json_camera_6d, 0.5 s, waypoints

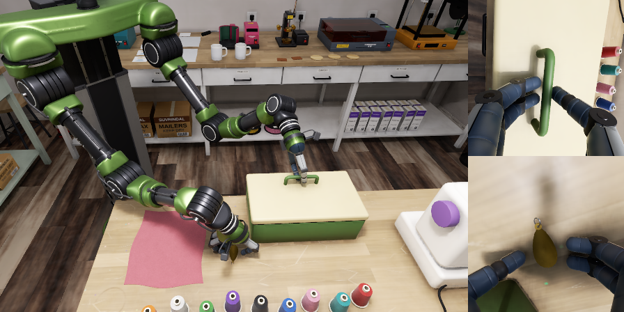R -2 293 850, 1 72 70, -98 -13 15, 44, tips 0 -31 130, 12 30 131, -12 30 131. L 216 65 881, 28 93 25, 5 25 -97, 11, tips 0 14 146, 12 -14 147, -12 -14 147. Camera 775, 0 -76 -65
{"right": {"position": [-0.002, 0.293, 0.850], "rotation": [-0.198, 0.685, -0.701, -0.980, -0.131, 0.148], "gripper": 0.044, "thumb": [0.000, -0.031, 0.130], "index": [0.012, 0.030, 0.131], "middle": [-0.012, 0.030, 0.131]}, "left": {"position": [0.216, 0.065, 0.881], "rotation": [0.960, -0.281, -0.024, 0.047, 0.246, -0.968], "gripper": 0.011, "thumb": [0.000, 0.014, 0.146], "index": [0.012, -0.014, 0.147], "middle": [-0.012, -0.014, 0.147]}}

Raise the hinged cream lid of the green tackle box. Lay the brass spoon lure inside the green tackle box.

{"right": {"position": [-0.002, 0.293, 0.850], "rotation": [-0.198, 0.686, -0.701, -0.980, -0.131, 0.148], "gripper": 0.044, "thumb": [0.000, -0.032, 0.130], "index": [0.012, 0.030, 0.131], "middle": [-0.012, 0.030, 0.131]}, "left": {"position": [0.216, 0.065, 0.881], "rotation": [0.960, -0.281, -0.024, 0.048, 0.246, -0.968], "gripper": 0.000, "thumb": [0.000, 0.004, 0.142], "index": [0.012, -0.004, 0.144], "middle": [-0.012, -0.004, 0.144]}}
